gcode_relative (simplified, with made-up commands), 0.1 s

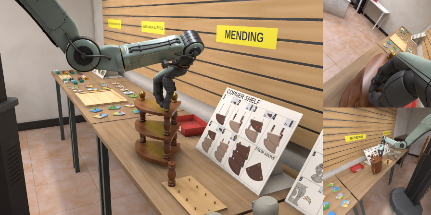R 368 -427 250, 1 0 -100, 72 70 0, 3, tips 23 43 147, 30 56 144, 6 76 150, -13 51 67. Base. Camera -750 -600 576, 95 16 -29, 16 -99 0

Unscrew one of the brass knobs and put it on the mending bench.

G91 G1 X-0.3 Y0.7 Z1.0 A0.0 B0.0 C0.0 S0.2
M100 (thumb) -1.2 -0.2 1.1
